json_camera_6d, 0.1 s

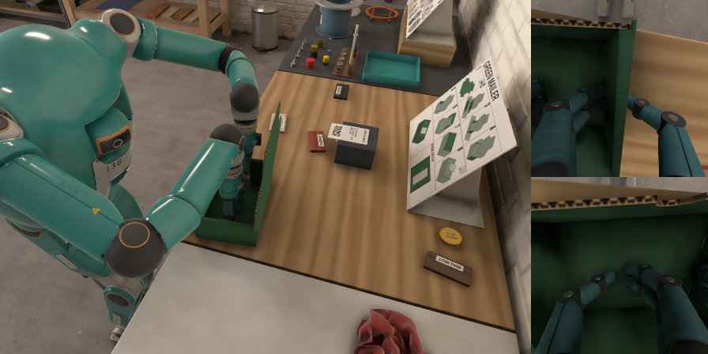R -82 87 948, 0 70 71, 19 -70 69, 12, tips 0 -14 145, 12 14 147, -12 14 146. L -55 -14 1042, -3 76 65, 17 -64 75, 23, tips 0 14 143, 12 -26 145, -12 -26 145. Base. Camera 742, 1 -72 -70
{"right": {"position": [-0.082, 0.087, 0.948], "rotation": [-0.982, -0.138, 0.129, 0.189, -0.700, 0.689], "gripper": 0.012, "thumb": [0.000, -0.014, 0.145], "index": [0.012, 0.014, 0.147], "middle": [-0.012, 0.014, 0.146]}, "left": {"position": [-0.055, -0.014, 1.042], "rotation": [-0.985, -0.130, 0.114, 0.171, -0.636, 0.752], "gripper": 0.023, "thumb": [0.000, 0.014, 0.143], "index": [0.012, -0.026, 0.145], "middle": [-0.012, -0.026, 0.145]}, "base": [0.000, 0.000, 0.000]}

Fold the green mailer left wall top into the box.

{"right": {"position": [-0.083, 0.096, 0.955], "rotation": [-0.982, -0.143, 0.125, 0.190, -0.707, 0.682], "gripper": 0.021, "thumb": [0.000, -0.023, 0.149], "index": [0.012, 0.014, 0.147], "middle": [-0.012, 0.014, 0.146]}, "left": {"position": [-0.055, -0.011, 1.040], "rotation": [-0.985, -0.133, 0.114, 0.173, -0.632, 0.755], "gripper": 0.000, "thumb": [0.000, -0.012, 0.130], "index": [0.012, -0.011, 0.141], "middle": [-0.012, -0.010, 0.141]}, "base": [0.000, 0.000, 0.000]}
